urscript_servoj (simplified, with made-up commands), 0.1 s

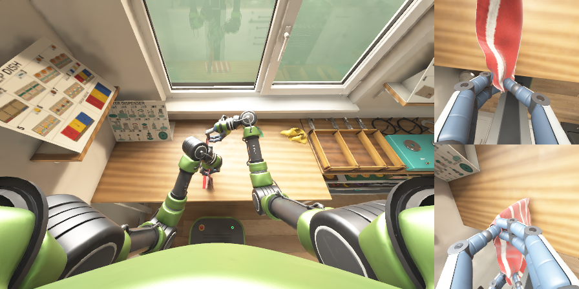R joints -9 16 98 -112 89 -65, 545 27 1050, 0 50 -86, -1 -86 -50, 0, tips 0 -17 142, 12 -9 142, -12 -8 142. L joints -27 -3 129 -149 108 -49, 365 36 1026, 0 12 -99, -1 -99 -12, 0, tips 0 3 145, 12 -15 147, -12 -14 147. Torso joints 717. Base. Head 0 58. Camera 102 0 1709, 53 0 -85, 0 -100 0
right: servoj([-0.1611, 0.2724, 1.7041, -1.9543, 1.5592, -1.1367])
right: rq_move(255)
right: set_thumb([0.000, -0.017, 0.142])
right: set_index([0.012, -0.009, 0.142])
right: set_middle([-0.012, -0.008, 0.142])
left: servoj([-0.4648, -0.0465, 2.2571, -2.6028, 1.8858, -0.8566])
left: rq_move(255)
left: set_thumb([0.000, 0.003, 0.145])
left: set_index([0.012, -0.015, 0.147])
left: set_middle([-0.012, -0.014, 0.147])
set_torso([0.717])
set_base([0.000, 0.000, 0.0000])
set_head([-0.0013, 1.0129])

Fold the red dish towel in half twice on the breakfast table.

right: servoj([-0.0887, 0.2567, 1.6925, -1.9030, 1.6021, -1.1844])
right: set_thumb([0.000, 0.001, 0.133])
right: set_index([0.012, -0.022, 0.134])
right: set_middle([-0.012, -0.021, 0.134])
left: servoj([-0.5499, -0.0124, 2.2059, -2.6435, 1.8435, -0.8042])
left: set_thumb([0.000, -0.026, 0.125])
left: set_index([0.012, 0.009, 0.135])
left: set_middle([-0.012, 0.013, 0.134])
set_base([0.000, 0.000, -0.0002])
